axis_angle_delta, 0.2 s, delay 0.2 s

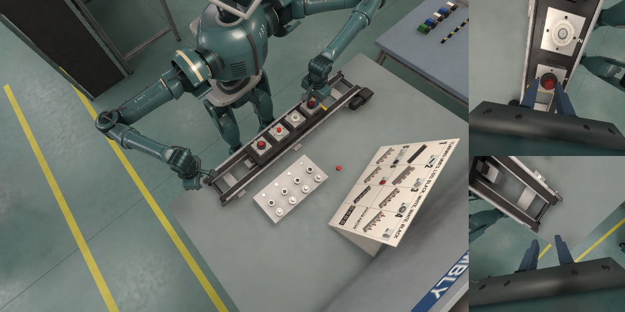R 319 -433 1071, 0 0 -100, 77 -64 0, 32. L 342 142 1029, 2 3 -100, -100 0 -2, 32. Base. Camera 682 -410 1943, -37 15 -92, 62 77 -13

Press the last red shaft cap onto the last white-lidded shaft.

right position: 0.0 0.0 0.0
left position: 8.0 -2.6 2.4; rotation: -0.57 0.82 -0.05 0.9
base: 0.0 0.0 0.0
